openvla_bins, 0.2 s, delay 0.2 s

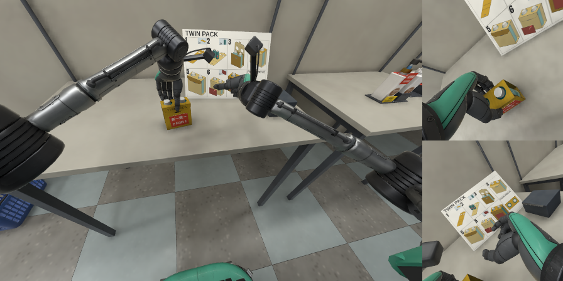R 43 -196 484, -70 -22 68, 68 -50 54, 33, tips 15 14 125, 15 80 126, 6 43 74, -10 40 66, -21 39 60. L -130 -136 515, -9 78 62, 35 61 -71, 44, tips 16 -15 125, 21 -75 125, 4 -74 125, -12 -74 122, -27 -70 109. Base. Head -12 32. Camera 375, 5 -70 -72

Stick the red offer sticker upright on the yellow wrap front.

128 128 128 128 128 128 86 128 128 128 128 128 128 128 128 128 128 128 128 128 128 128 128 128 128 128 128 128 142 128 131 128 128 124 128 128 125 128 128 124 128 128 125 128 128 128 128 128 128
